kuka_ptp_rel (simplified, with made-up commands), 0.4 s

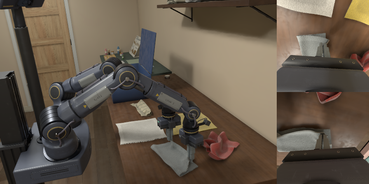R joints -8 64 -27 62 5 55 -24, 617 -248 51, 0 0 -100, 29 -96 0, 3. L joints -35 78 -22 53 4 60 120, 579 -67 50, 0 0 -100, 100 8 0, 2. Torso joints 546. Base. Camera 231 -1137 711, 18 93 -33, 97 -21 -8

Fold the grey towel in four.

R: PTP_REL {A1 -1.26, A2 -3.47, A3 -0.62, A4 4.58, A5 -0.18, A6 -0.83, A7 0.83}
R: GRIP(2.0)
L: PTP_REL {A1 -2.28, A2 -2.82, A3 -0.62, A4 4.21, A5 0.59, A6 -0.81, A7 3.00}
L: GRIP(1.0)
